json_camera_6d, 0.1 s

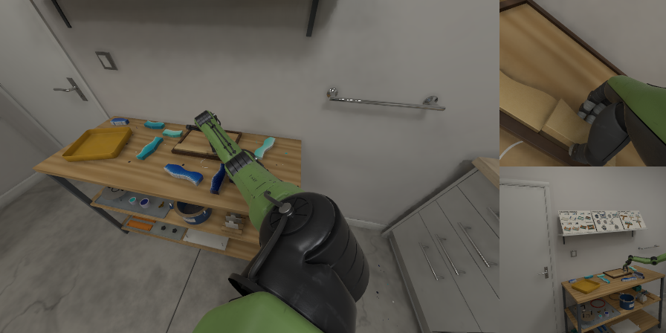R -171 -87 867, -1 80 60, 22 -58 78, 33, tips 14 23 124, 23 70 125, 6 71 125, -10 43 55. Base. Head -57 46. Camera 1445, 0 -70 -72
{"arm": {"position": [-0.171, -0.087, 0.867], "rotation": [-0.976, -0.140, 0.170, 0.220, -0.579, 0.785], "gripper": 0.033, "thumb": [0.014, 0.023, 0.124], "index": [0.023, 0.070, 0.125], "middle": [0.006, 0.071, 0.125], "ring": [-0.010, 0.043, 0.055]}, "base": [0.000, 0.000, 0.000], "head": [-1.000, 0.801]}

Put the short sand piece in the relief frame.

{"arm": {"position": [-0.171, -0.087, 0.868], "rotation": [-0.975, -0.139, 0.172, 0.221, -0.581, 0.784], "gripper": 0.018, "thumb": [0.018, 0.052, 0.114], "index": [0.022, 0.054, 0.121], "middle": [0.005, 0.056, 0.120], "ring": [-0.010, 0.043, 0.055]}, "base": [0.000, 0.000, 0.001], "head": [-1.000, 0.801]}
